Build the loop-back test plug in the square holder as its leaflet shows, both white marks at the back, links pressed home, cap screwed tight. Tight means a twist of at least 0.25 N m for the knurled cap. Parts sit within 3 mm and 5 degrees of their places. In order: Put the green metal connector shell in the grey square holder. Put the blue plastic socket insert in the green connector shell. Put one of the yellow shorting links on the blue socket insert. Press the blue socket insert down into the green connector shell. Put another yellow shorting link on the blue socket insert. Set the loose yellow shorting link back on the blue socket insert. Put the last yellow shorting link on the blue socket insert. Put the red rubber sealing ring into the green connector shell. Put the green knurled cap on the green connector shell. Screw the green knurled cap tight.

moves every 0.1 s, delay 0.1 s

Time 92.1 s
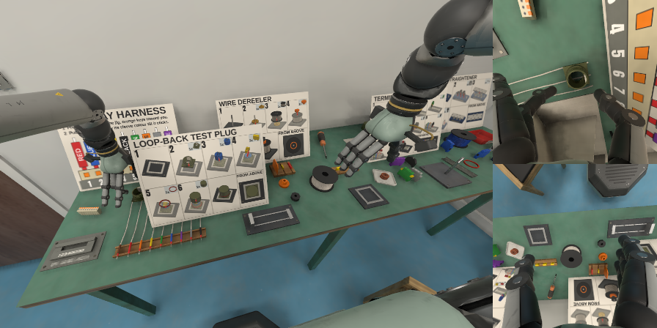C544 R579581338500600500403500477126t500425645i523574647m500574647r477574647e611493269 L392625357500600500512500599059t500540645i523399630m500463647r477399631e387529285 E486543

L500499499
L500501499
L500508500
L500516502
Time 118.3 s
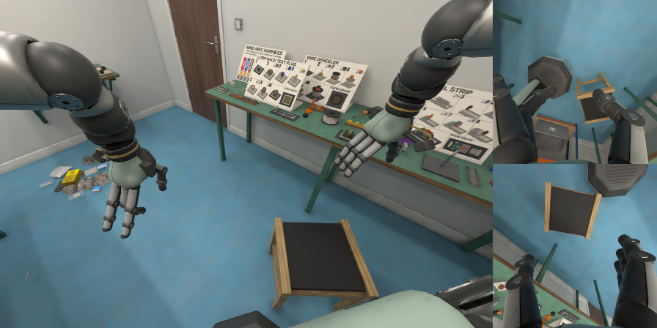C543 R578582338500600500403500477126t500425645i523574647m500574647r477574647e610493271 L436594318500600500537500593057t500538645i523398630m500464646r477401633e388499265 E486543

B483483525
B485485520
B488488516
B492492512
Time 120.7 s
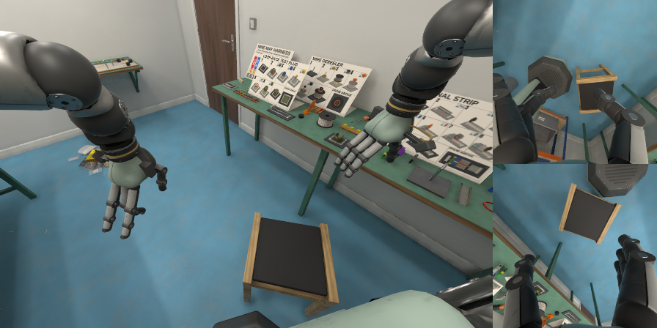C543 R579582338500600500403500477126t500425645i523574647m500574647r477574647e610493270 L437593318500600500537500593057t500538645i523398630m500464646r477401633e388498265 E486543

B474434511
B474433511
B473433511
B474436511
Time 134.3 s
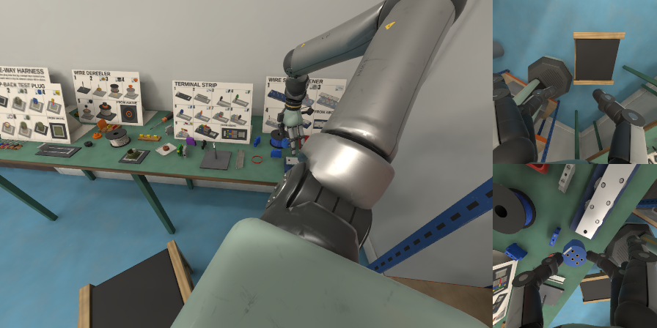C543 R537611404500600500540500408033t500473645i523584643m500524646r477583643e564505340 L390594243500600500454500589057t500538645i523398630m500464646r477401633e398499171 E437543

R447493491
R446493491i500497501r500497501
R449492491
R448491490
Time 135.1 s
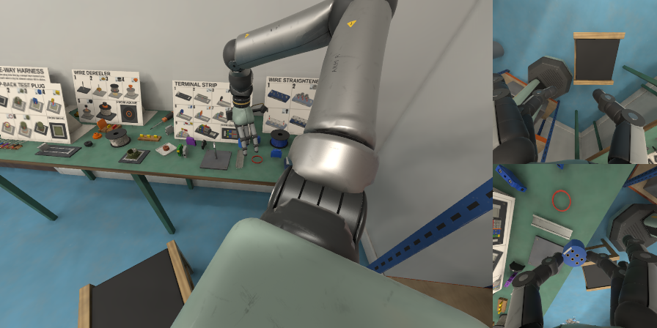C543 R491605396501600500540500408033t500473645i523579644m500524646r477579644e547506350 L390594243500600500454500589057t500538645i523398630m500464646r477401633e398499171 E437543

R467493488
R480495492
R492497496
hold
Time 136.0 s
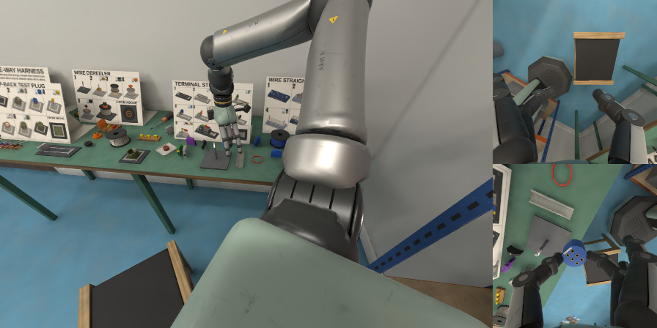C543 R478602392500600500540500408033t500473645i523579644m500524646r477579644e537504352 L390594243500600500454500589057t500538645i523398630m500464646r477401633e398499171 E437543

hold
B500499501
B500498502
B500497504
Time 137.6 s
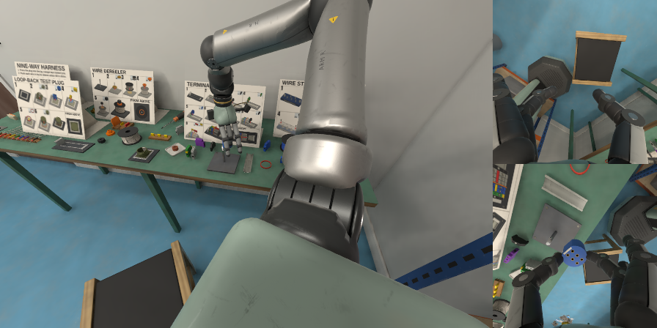C543 R478602392500600500540500408033t500473645i523579644m500524646r477579644e538504352 L390594243500600500454500589057t500538645i523398630m500464646r477401633e398499171 E437543

B501490513
B501490513
B500489512
B500490511
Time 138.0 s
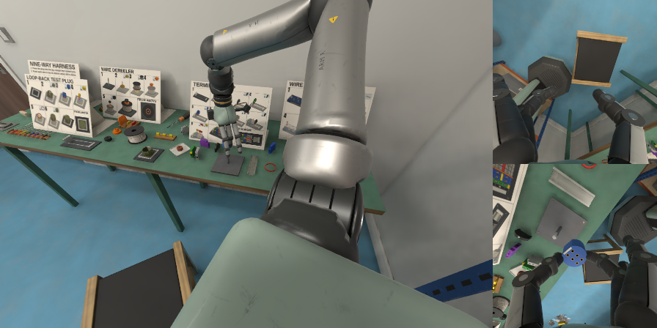C543 R478602392500600500540500408033t500473645i523579644m500524646r477579644e537504352 L390594243500600500454500589057t500538645i523398630m500464646r477401633e398499171 E437543

B500490511
B500491511
B500491511
B501492510
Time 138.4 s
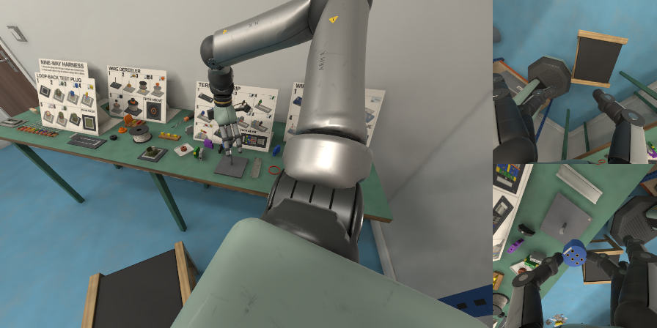C543 R478602392500600500540500408033t500473645i523579644m500524646r477579644e537504352 L390594243500600500454500589057t500538645i523398630m500464646r477401633e398499171 E437543

B501492509
B500493508
B500494506
B500495506
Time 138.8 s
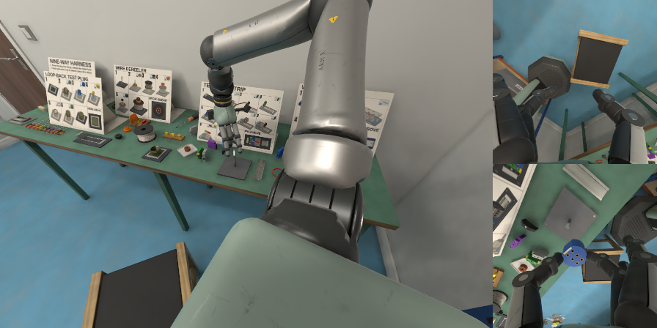C543 R478602392500600499540500408033t500473645i523579644m500524646r477579644e538504352 L390594243500600500454500589057t500538645i523398630m500464646r477401633e398499170 E437543

B500496505
B500497504
hold
hold
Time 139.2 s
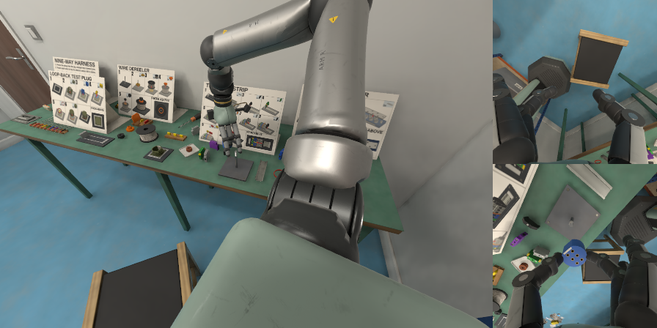C543 R478602392500600500540500408033t500473645i523579644m500524646r477579644e537504352 L390594243500600500454500589057t500538645i523398630m500464646r477401633e398499171 E437543

hold
B500499501
hold
B500499502
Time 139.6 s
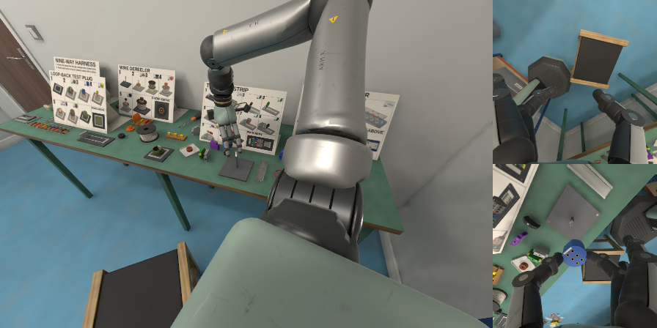C543 R478602392500600500540500408033t500473645i523579644m500524646r477579644e538504352 L390594243500600500454500589057t500538645i523398630m500464646r477401633e398499171 E437543

B500498502
B500498502
B500498502
B500498503
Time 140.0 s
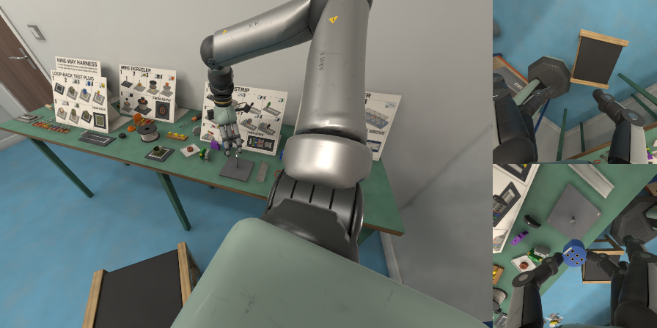C543 R478602392500600500540500408033t500473645i523579644m500524646r477579644e538504352 L390594243500600500454500589057t500538645i523398630m500464646r477401633e398499171 E437543

B500497504
B500496504
B500496504
B500497504
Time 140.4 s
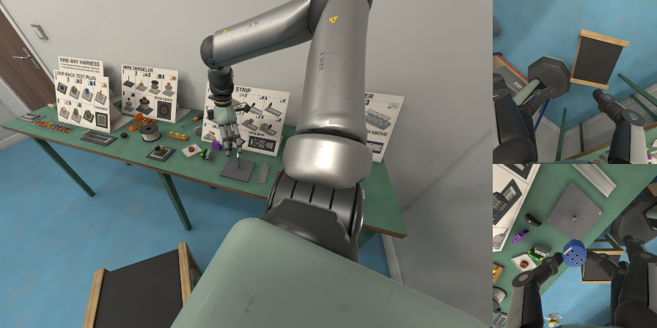C543 R478602392500600500540500408033t500473645i523579644m500524646r477579644e538504352 L390594243500600500454500589057t500538645i523398630m500464646r477401633e398499171 E437543

B500496504
B500496505
B500496505
B500495505
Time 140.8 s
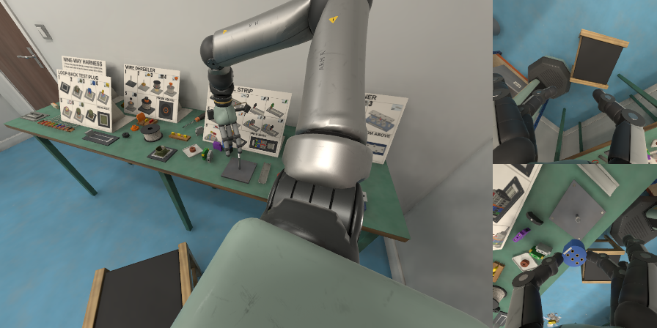C543 R478602392500600500540500408033t500473645i523579644m500524646r477579644e537504352 L390594243500600500454500589057t500538645i523398630m500464646r477401633e398499171 E437543

B500495506
B500495506
B500495506
B500495506
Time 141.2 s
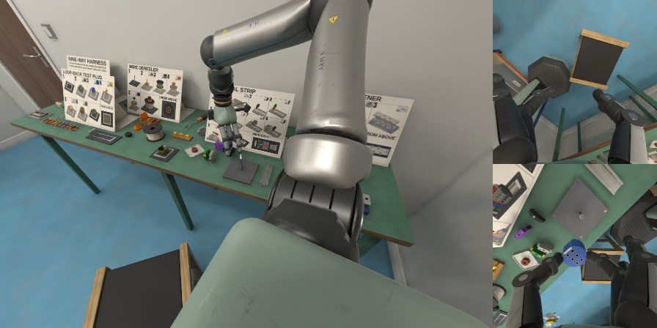C543 R478602392500600500540500408033t500473645i523579644m500524646r477579644e537504352 L390594243500600500454500589057t500538645i523398630m500464646r477401633e398499171 E437543

B501495506
B501494506
B500494506
B500495507
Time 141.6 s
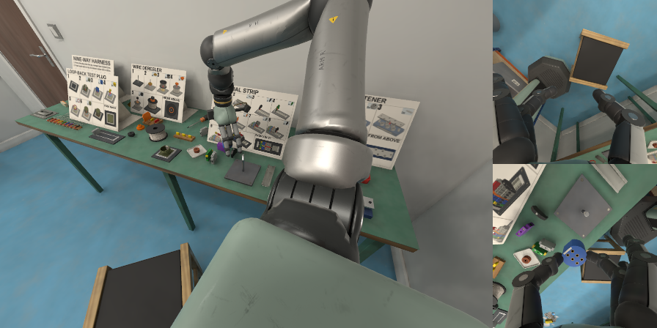C543 R478602392500600500540500408033t500473645i523579644m500524646r477579644e537504352 L390594243500600500454500589057t500538645i523398630m500464646r477401633e398499171 E437543

B500495507
B500495506
B500495506
B500495506
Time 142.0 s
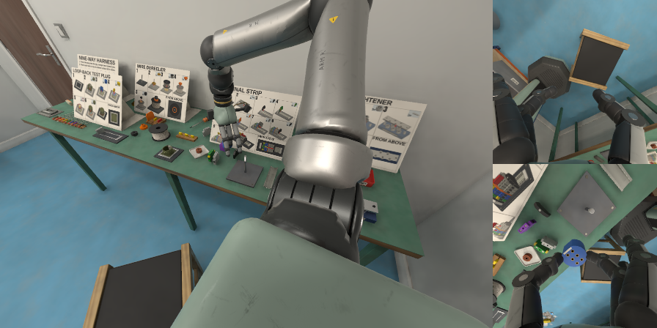C543 R478602392500600500540500408033t500473645i523579644m500524646r477579644e537504352 L390594243500600500454500589057t500538645i523398630m500464646r477401633e398499171 E437543

B500494506
B500495506
B500502498
hold
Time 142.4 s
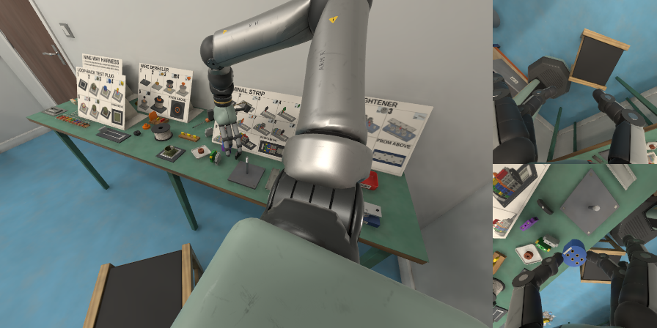C543 R478602392500600500540500408033t500473645i523579644m500524646r477579644e537504352 L390594243500600500454500589057t500538645i523398630m500464646r477401633e398499171 E437543

hold
hold
hold
hold
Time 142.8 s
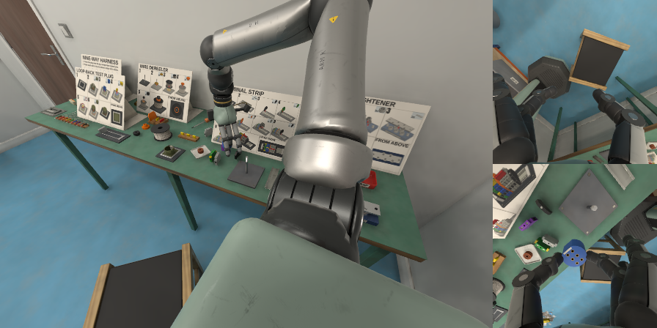C543 R478602392500600500540500408033t500473645i523579644m500524646r477579644e538504353 L390594243500600500454500589057t500538645i523398630m500464646r477401633e398499171 E437543

hold
hold
hold
hold
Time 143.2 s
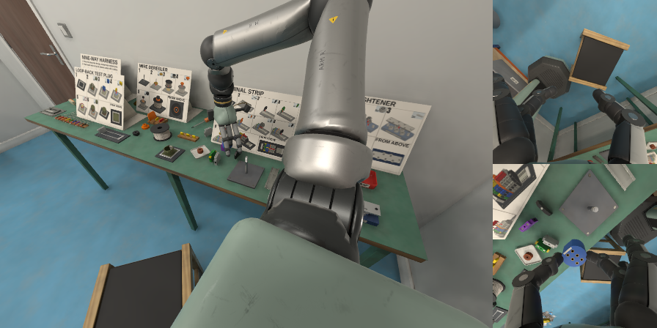C543 R478602392500600499540500408033t500473645i523579644m500524646r477579644e537504352 L390594243500600500454500589057t500538645i523398630m500464646r477401633e398499171 E437543

hold
hold
hold
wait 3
B500502498
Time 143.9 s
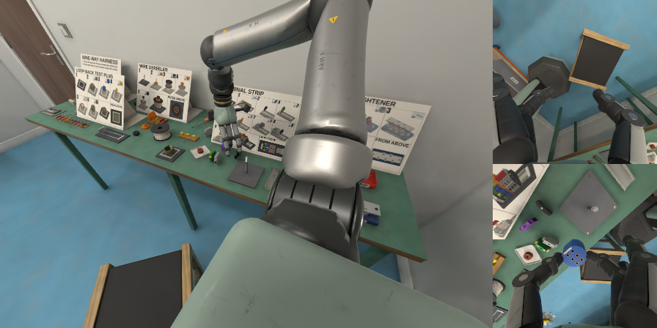C543 R478602392500600500540500408033t500473645i523579644m500524646r477579644e537504352 L390594243500600500454500589057t500538645i523398630m500464646r477401633e398499171 E437543

B500504495
B500506493
B500505495
B500497504
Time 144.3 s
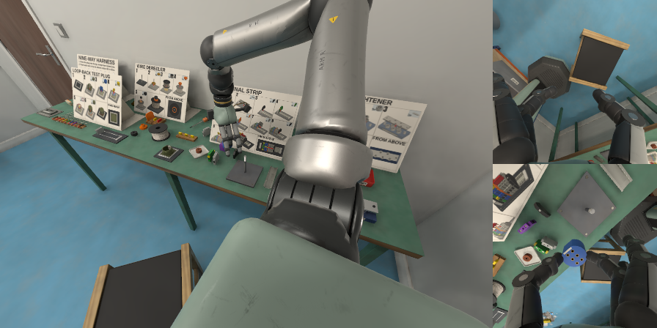C543 R478602392500600499540500408033t500473645i523579644m500524646r477579644e537504352 L390594242500600500454500589057t500538645i523398630m500464646r477401633e398499170 E437543

B500489514
B499480526
B499471540
B499463552
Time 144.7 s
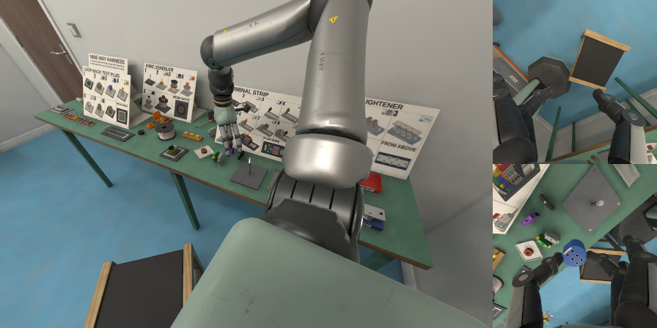C543 R478602393500600500540500408033t500473645i523579644m500524646r477579644e539504351 L390594243500600500454500589057t500538645i523398630m500464646r477401633e397499172 E437543

B499456562
B499452569
B499452569
B500453567
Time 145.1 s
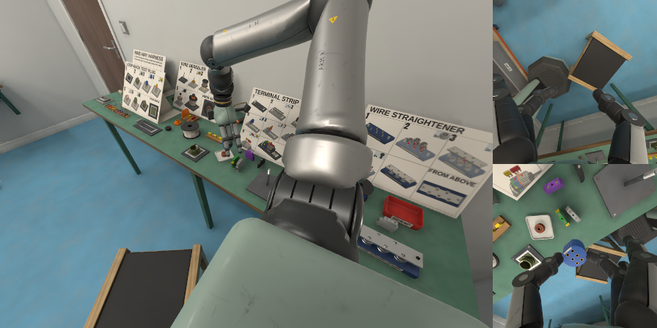C543 R478602392500600500540500408033t500474645i523579644m500524646r477579644e539504349 L390594243500600500454500589057t500538645i523398630m500464646r477401633e395499171 E437543

B500456563
B499461555
B499471541
B499481528
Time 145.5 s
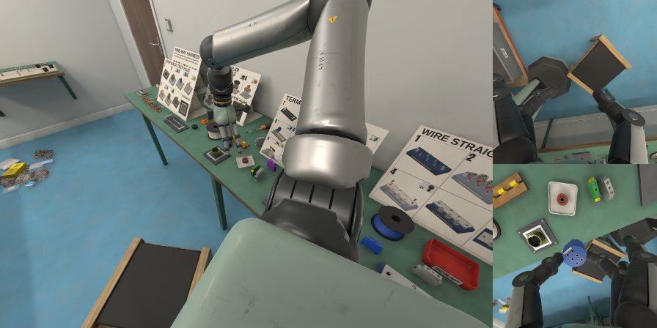C544 R478603392500600499540499408033t500474645i523579644m500524646r477579644e538504350 L390594242500600500454500589057t500538645i523398630m500464646r477401633e396499170 E437543

B500491514
B500491506
B501479509
B503464515
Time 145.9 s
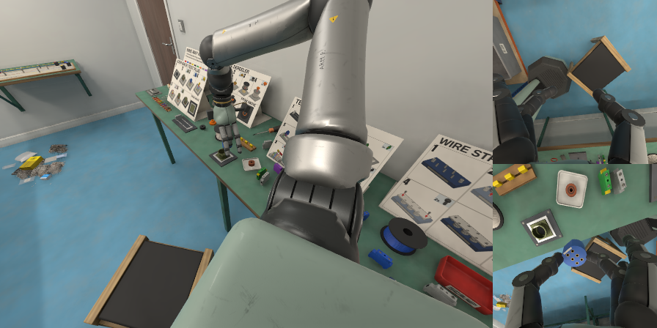C543 R478602392500600500540500408033t500474645i523579644m500524646r477579644e538504352 L390594243500600500454500589057t500538645i523398630m500464646r477401633e398499171 E437543

B504457518
B503458518
B502468513
B501484507
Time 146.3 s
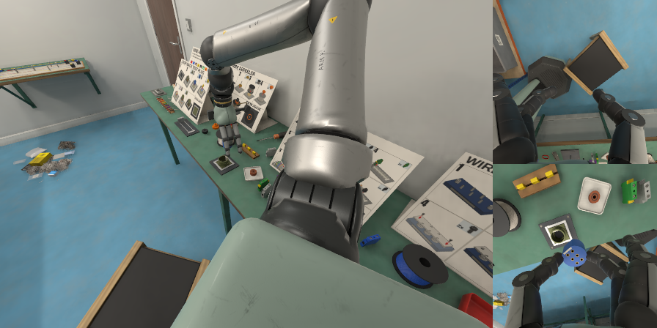C544 R478603392500600499540499408033t500474645i523579644m500524646r477579644e536504348 L390593242500600499454501589057t500538645i523398630m500464646r477401633e396498168 E437543

hold
hold
hold
hold
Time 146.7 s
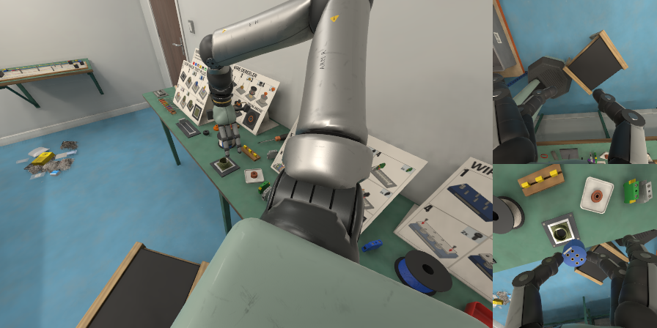C543 R478601392500600500540500408033t500474645i523579644m500524646r477579644e538504353 L390594242500600500454500589057t500538645i523398630m500464646r477401633e399499171 E437543

hold
hold
hold
hold
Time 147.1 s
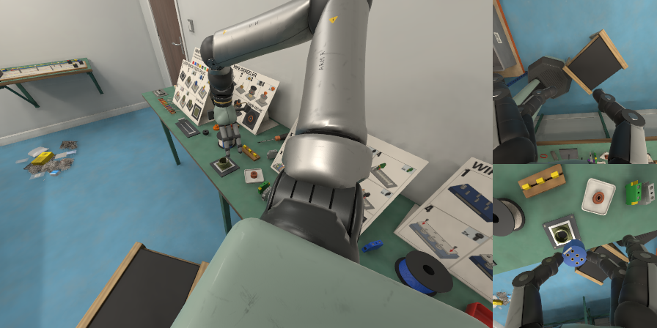C544 R478603392500600499540499408033t500474645i523579644m500524646r477579644e537504352 L390594243500600500454500589057t500538645i523398630m500464646r477401633e398499170 E437543

hold
R496509502500505500500
R492520506500511500500
R488530510500518500500
